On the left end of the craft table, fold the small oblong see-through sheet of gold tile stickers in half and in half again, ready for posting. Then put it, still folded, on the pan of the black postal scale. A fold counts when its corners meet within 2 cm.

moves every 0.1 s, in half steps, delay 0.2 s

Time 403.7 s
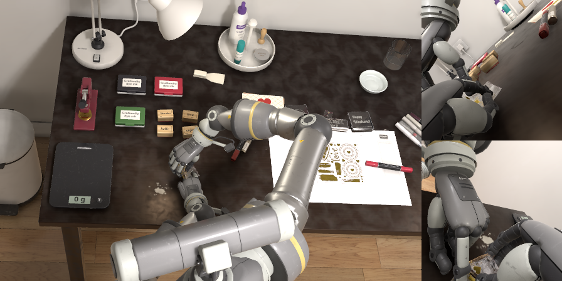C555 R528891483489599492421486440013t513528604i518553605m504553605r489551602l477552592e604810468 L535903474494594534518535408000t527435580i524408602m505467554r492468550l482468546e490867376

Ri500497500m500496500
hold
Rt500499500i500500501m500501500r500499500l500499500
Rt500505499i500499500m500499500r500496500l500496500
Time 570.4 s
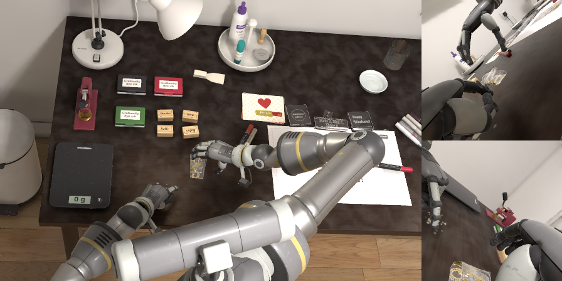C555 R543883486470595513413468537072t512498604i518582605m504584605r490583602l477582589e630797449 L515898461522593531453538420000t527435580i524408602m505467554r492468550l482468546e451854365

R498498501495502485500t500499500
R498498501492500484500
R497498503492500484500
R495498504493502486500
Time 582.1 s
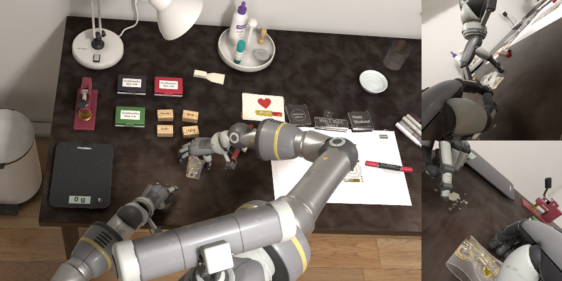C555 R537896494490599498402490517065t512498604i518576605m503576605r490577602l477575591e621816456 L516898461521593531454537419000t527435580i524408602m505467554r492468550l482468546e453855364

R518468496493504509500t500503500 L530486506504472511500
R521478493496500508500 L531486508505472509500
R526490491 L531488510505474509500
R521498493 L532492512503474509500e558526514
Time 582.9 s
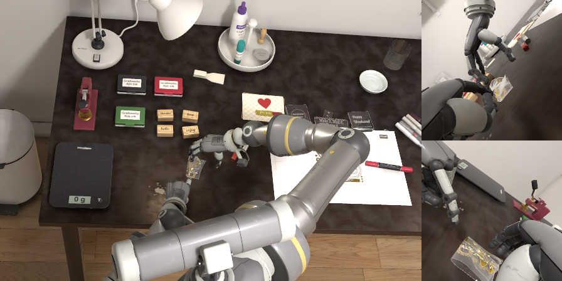C555 R543890492485599493403486522061t513502604i518576605m503576605r490577602l477575591e624805455 L529894466494592538485537408000t527435580i524408602m505467554r492468550l482468546e479871366

L538500518501474510500e553480543
L528510518501482508500e543484531
L514522516e527494516
L503528509e512500504
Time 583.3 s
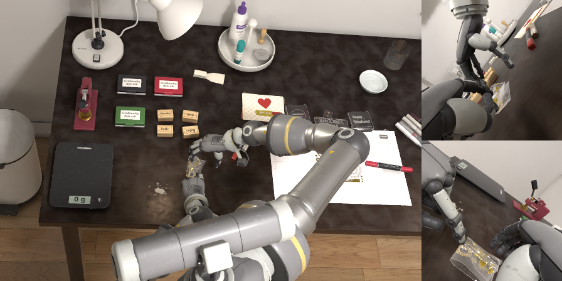C555 R543890492485599493403486522061t513502604i518576605m503576605r490577602l477575591e624805455 L536894470481591537498537407000t527435580i524408602m505467554r492468550l482468546e490867375

L498526505
L497518503
L498508501
hold
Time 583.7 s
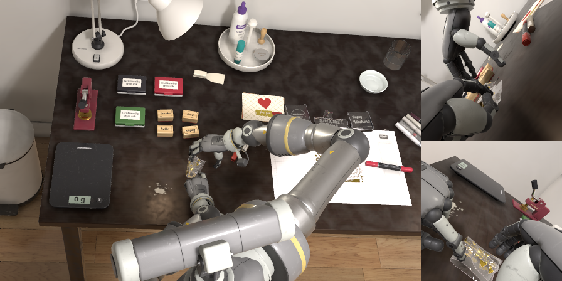C555 R543890492485599493403486522061t513502604i518576605m503576605r490577602l477575591e624805455 L537899472480591537499537407000t527435580i524408602m505467554r492468550l482468546e492867375

hold
L500508500
L498514501
L498514501
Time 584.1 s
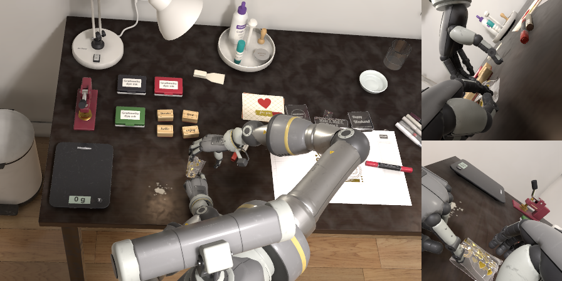C555 R543890492485599493403486522061t513502604i518576605m503576605r490577602l477575591e624805455 L537900472480591537499537407000t527435580i524408602m505467554r492468550l482468546e492868375

L498510501
L500506500
hold
L500502500
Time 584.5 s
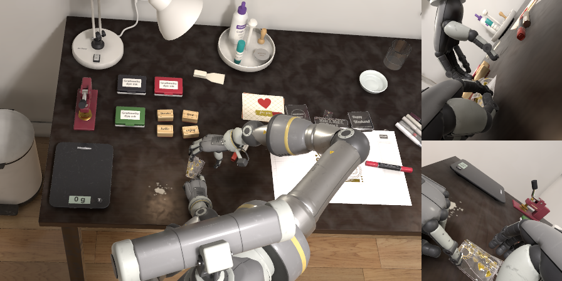C555 R543890492485599493403486522061t513502604i518576605m503576605r490577602l477575591e624805455 L537902472480591537499537407000t527435580i525407602m505467554r492468550l482468546e492868374

Li500501501
R500502500 Li500502501
R500510500499500496500
R500518500497500492500
R500518500497500492500
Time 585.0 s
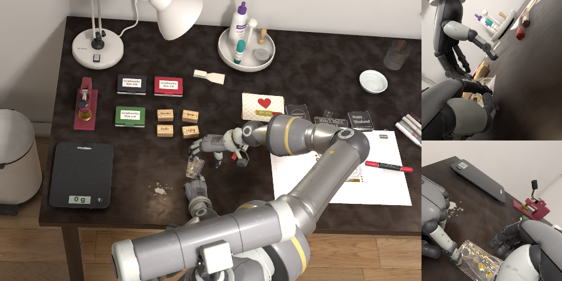C555 R543891492487599493403488522061t513502604i518576605m503576605r490577602l477575591e624806455 L537902472480591537499538407000t527435580i524406602m505467554r492468550l482468546e492868374

R498514501497500492500 Li500503501
R492512503499500490500
R488510502499500490500 Li500503501
R486508503497500492500 Li500504501
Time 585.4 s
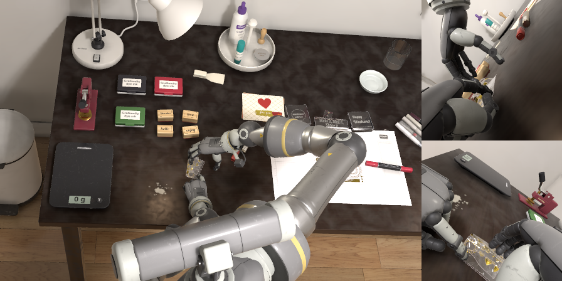C555 R542894492493599491403495522061t513502604i518576605m503576605r490577602l477575591e623811456 L537902472480591537499538407000t527435580i524407602m505467554r492468550l482468546e492868374

R484506503497500492500m501501500
R482504504499500490500
R484504503499500490500
R491502503m500502501
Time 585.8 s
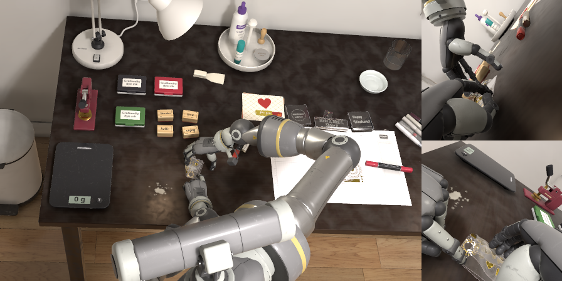C555 R539895493500599489402502522061t513502604i518577605m504576605r490578602l477576591e621816457 L537902472480591537499538407000t527435580i524407601m505467554r492468550l482468546e492868374

Rr500499500
hold
Rm500499500
Rt500502500i500498500m500500499l499500500 Li500504502
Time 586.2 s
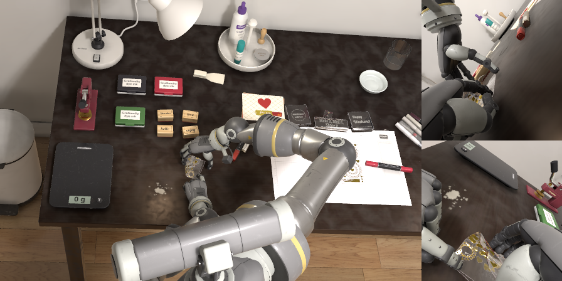C555 R538895493501599489402503522062t513502604i518577605m504578606r490577602l477576591e620818457 L537902472480591537499538407000t527435580i524407601m505467554r492468550l482468546e492868374

R498502501i500497500m500496499r500497500
R496502499t500505500m500499500r500494500l500498500
R494502500t500501500i500499500r500499500
R494500502t500504500i500496500m500497500r500498500l500499499
R494500502t500505500i500494500m500495500r500496500l499499499
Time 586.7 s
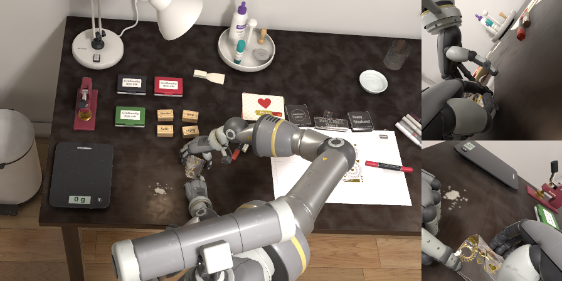C555 R537896493501599489402503522057t513506604i518574605m504577605r490574602l478571593e620819457 L537902472480591537499538407000t527435580i524408602m505467554r492468550l482468546e492868374

R494500502m500494500l499500499
R494500502t500505500i500495500m500495500r500495500l499502499
R492500503t500505500i500495500m500495500r500495500l499502498
R492502503i500495500m500495500r500495500l499500498
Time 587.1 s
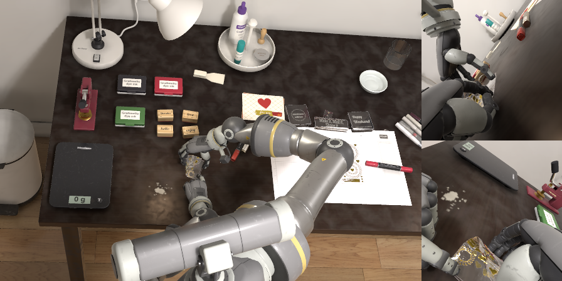C555 R536895493501599489402504522046t513510604i518568605m504571605r490570602l478568594e619820457 L537902472480591537499538407000t527435580i524408602m505467554r492468550l482468546e492868374

R494502502t499500500i500499500m499500500l500507498
R500502500501500504500t500505500i500498500m500499500r500495500l500503499 Li500504501
R504502499501500510500t499500500i500501500m500498500r500499500l500497500
R504504499503500514500t500504500i500498500m500498500r500497500l500491500
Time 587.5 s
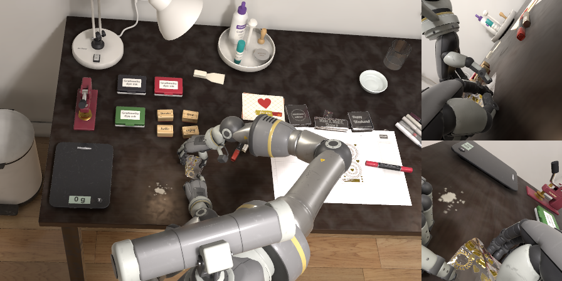C555 R535896494500599489402502522039t513514604i518565605m503568605r490565602l477573592e619821457 L537902472480591537499538407000t527435580i524408602m505467554r492468550l482468546e492868374

R504504499503500516500t500498500i500501500m500498500r500502500l500497500 Li500503501
R502504499503500516500
R503504501503500514500t500498500r500503500l500501500
R503504501501500510500
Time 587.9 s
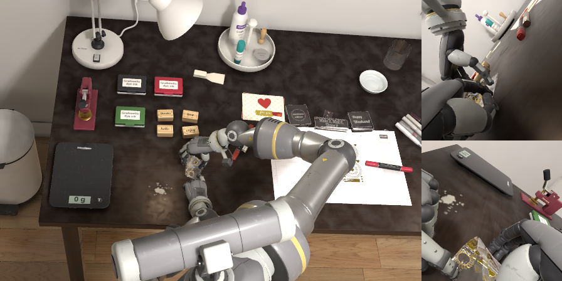C555 R535896493487599492403489522038t513514604i518565605m504565605r490565602l477567592e621819456 L537902472480591537499538407000t527435580i524408602m505467554r492468550l482468546e492868374

Rr500501500
Rr500499500
Rt499498500
hold
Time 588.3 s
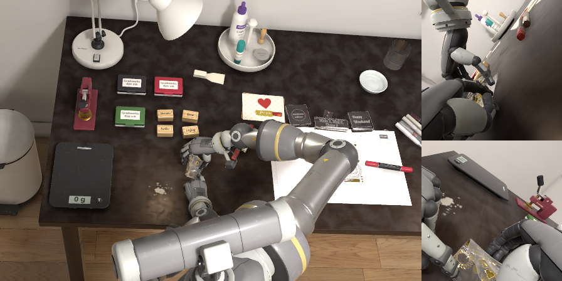C555 R535896494484598493403486522037t513515604i518565605m504565605r490565602l477567592e621819456 L537902472480591537499538407000t527435580i524408602m505467554r492468550l482468546e492868374

L498498501
L499490503
L488490508498508494500
Rt499498501 L477496512495518487500i500499500
L466500512497524484500i500498499
Rt498498501 L466500512498526484500i500498499
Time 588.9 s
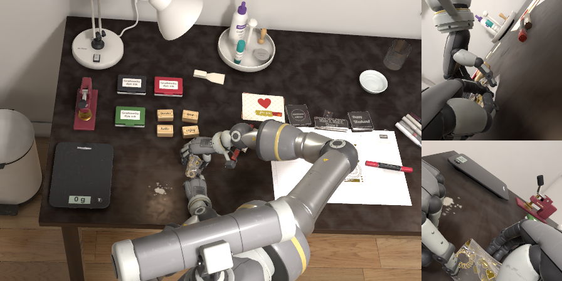C555 R535896494484598493403486522037t513515604i518565605m504565605r490565602l477567592e621819456 L535901473485592537496536407000t527435580i524411603m505467554r492468550l482468546e487867374

L466502512498526484500
Rt498497500 L465504510500528483500i500499500
L470504506500518487500
L480502505500506494500
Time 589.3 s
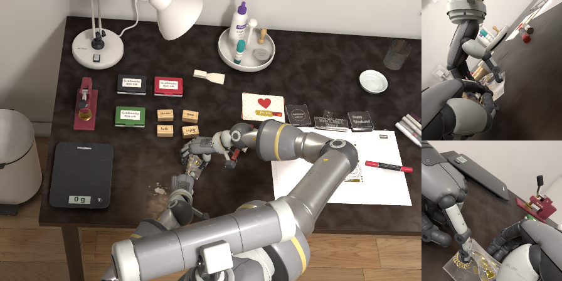C555 R535896494484598493403486522038t513514605i518565605m504565605r490565602l477567592e621819456 L527902476506593537480537409000t527435580i524408602m505467554r492468550l482468546e475863374

L492502503
hold
Rt499497499
hold
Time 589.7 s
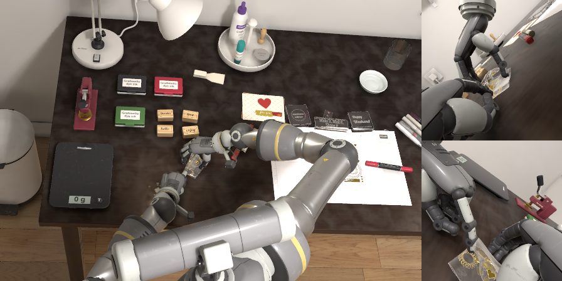C555 R535896494484598493403486522038t513514605i518565605m504565605r490565602l477567592e621819456 L525902476509593536478538410000t527435580i524407602m505467554r492468550l482468546e472862374

hold
L503506501e499496504
L504510501
Rt499497501 L503508501
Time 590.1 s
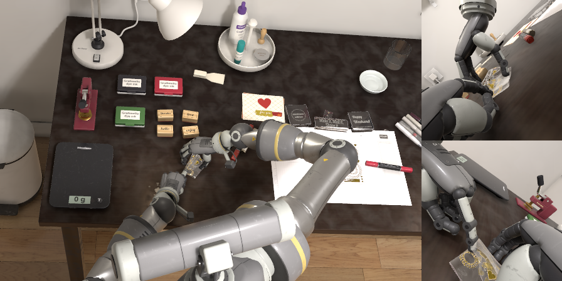C555 R535896494484598493403486522039t512513604i518565605m504565605r490565602l477567592e621819456 L525902476509593536478538410000t527435580i524407602m505467554r492468550l482468546e472861374

Rt499498501
hold
Li500502500
R499504498501500502500
R502496499502500512500
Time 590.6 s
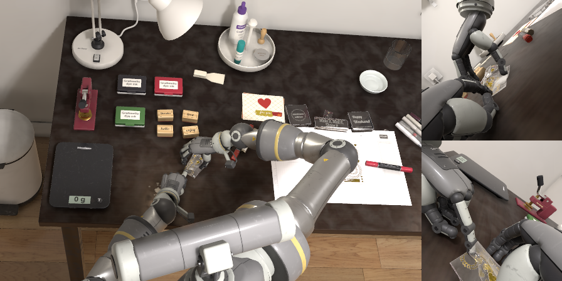C555 R535896494484598493403486522039t512513604i518565605m504565605r490565602l477567592e621819456 L525903476509593537478538410000t527435580i524406601m505467554r492468550l482468546e472862374

R504488499504500522500t500499500 Li500503501
R501486502506500528500 Li500503502
R497492503508500529500t501501500
R496498506506500523500t501502500 Li500503502
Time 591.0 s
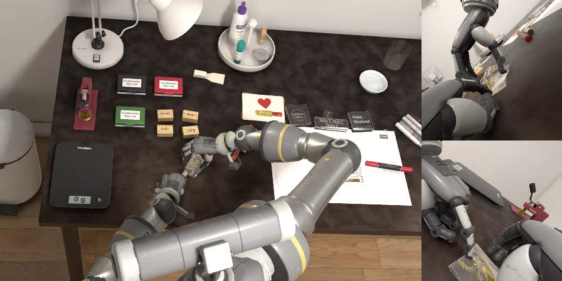C555 R535894494468595496407469521040t512512605i518565605m504565605r490565602l477567592e623817455 L525903476509593537478538410000t527435580i524407601m505467554r492468550l482468546e472862374

R496500506503500516500 Li500504501
R494506502502500506500 Li500504501
R496514501499500496500 Li500504501
hold
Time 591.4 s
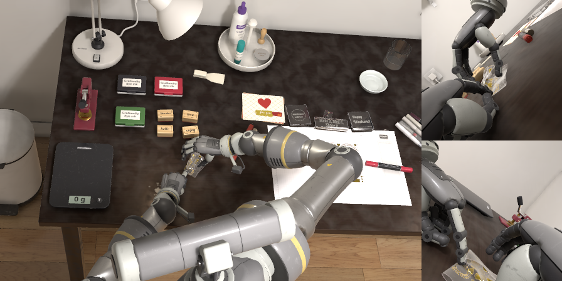C555 R534894495460591499410461520039t512513605i518565605m504565605r490565602l477567592e625822452 L525903476509593537478538410000t527435580i524407602m505467554r492468550l482468546e472862374

R500506500
hold
hold
Rt500498500 L500494500
L499488496
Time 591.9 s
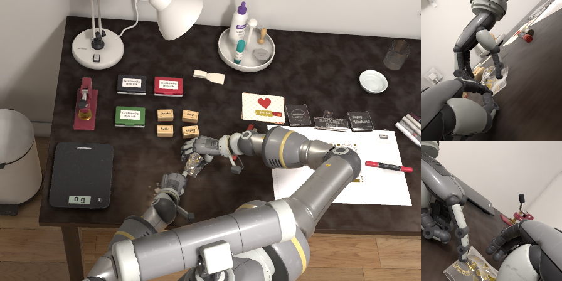C555 R534895495461592498410463521037t513515604i518565605m504565605r490565602l477567592e624822453 L525903476509593537478538410000t527435580i524408602m505467554r492468550l482468546e472862374

L490488484
L477494472500504500500i500498500
Rt500497501 L455494476499518498500i500497499
L438488486499532496500
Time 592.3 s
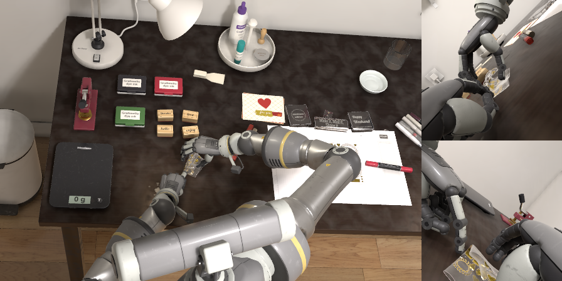C555 R534895495461592498410463521037t513515604i518565605m504565605r490565602l477567592e624822453 L523901473510593536477538410000t527435580i524410603m505467554r492468550l482468546e468862371

Rt500496501 L432484492499536496500
L434486494499534496500
Rt499496500 L451490498499522496500
R500506500500500500500 L473494503
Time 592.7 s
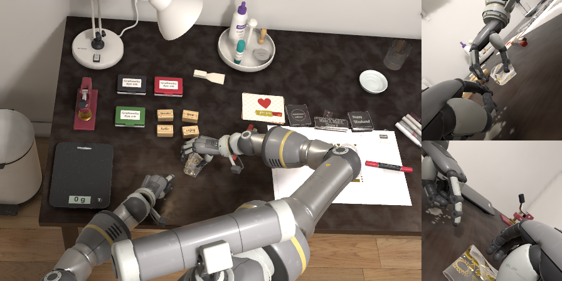C555 R534895495461592498410462520037t513515605i518565605m504565605r490565602l477567592e624822453 L508898470521592532455538419000t527435580i524408602m505467554r492468550l482468546e451841375

hold
hold
R497508497497500484500t499496500
R493510498492498471500
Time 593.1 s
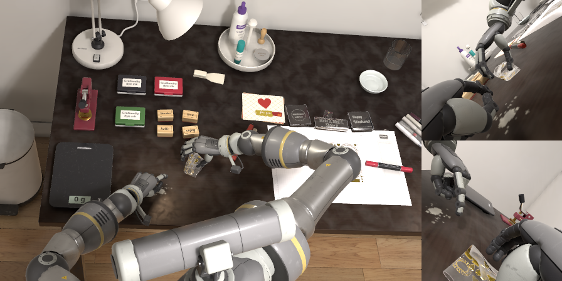C555 R534895495463593498409464521037t513515604i518565605m504565605r490565602l477567592e624822453 L507898470522592531454538420000t527435580i524408602m505467554r492468550l482468546e449834377

R492512501492500467500t500495500
R496512501492500467500t500498500i500499500m500499500r500499500l500499500
R501510502496500476500t500501500r500496500l500496500
R504508501498502488500t501506500i500496500m500498500r500494500l500494500
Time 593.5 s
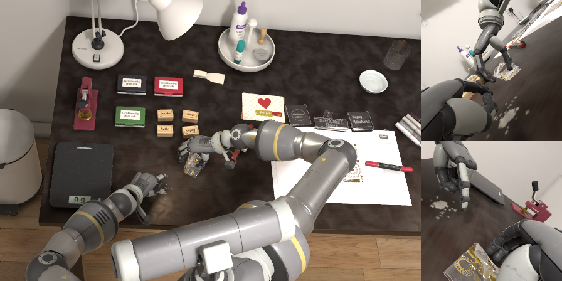C555 R533896495484598493403486521038t512514604i518565605m504565605r490565602l477567592e619819457 L507898470522592531454538420000t527435580i524408602m505467554r492468550l482468546e449834378

R509506497499500498500t499501500i500498500m500498500r500498500l500499500
R511506496500500506500t499503501i500496500m500496500r500498500l500498500
R509506497501500510500t499500500i500499500m500499500r500496500l500496500
R509506497502500512500t500504499i500496499m500498499r500495500l500495500
